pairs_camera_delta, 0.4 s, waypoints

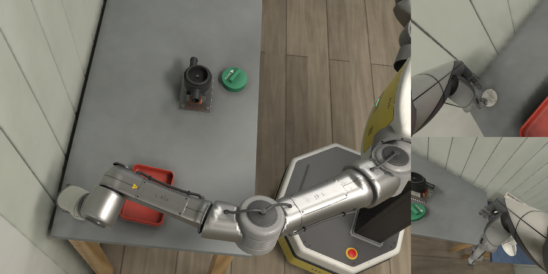R 228 -460 1380, -6 45 89, -92 -37 12, 104, tips 9 -10 133, 25 112 135, 7 113 135, -11 113 131. L -327 187 1224, -6 44 90, 88 45 -16, 13, tips 15 -30 134, 17 -72 135, 7 -47 80, -11 -43 71. Base. Camera 1245, 6 -45 -89

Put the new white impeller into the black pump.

R: position x=+0 y=+0 z=+0 | L: position x=-2 y=+7 z=+21 rotation rx=-0.3 ry=+0.2 rz=+0.8 grip=-11 thumb thumb_x=+2 thumb_y=-8 thumb_z=+0 index index_x=+0 index_y=+6 index_z=+0 middle middle_x=+0 middle_y=-1 middle_z=-1 ring ring_x=+0 ring_y=+0 ring_z=+0 | base forward=+0 left=+0 turn_left=+0.0
